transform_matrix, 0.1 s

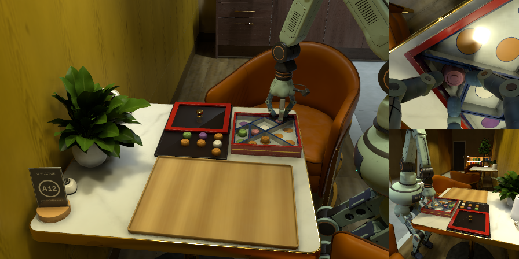R 321 -157 805, 0 0 -100, 77 64 0, 32, tips 0 -24 147, 21 12 147, -20 12 147. Base. Camera 216 1231 1538, 26 -82 -50, -96 -29 -2
matrix: -0.644 0.765 0.000 0.321 0.765 0.644 0.005 -0.157 0.004 0.003 -1.000 0.805; gripper: 0.032; thumb: 0.000 -0.024 0.147; index: 0.021 0.012 0.147; middle: -0.020 0.012 0.147
base: 0.000 0.000 0.000

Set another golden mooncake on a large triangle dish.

matrix: -0.648 0.762 0.000 0.333 0.762 0.648 0.004 -0.148 0.004 0.002 -1.000 0.819; thumb: 0.000 -0.023 0.147; middle: -0.020 0.011 0.146
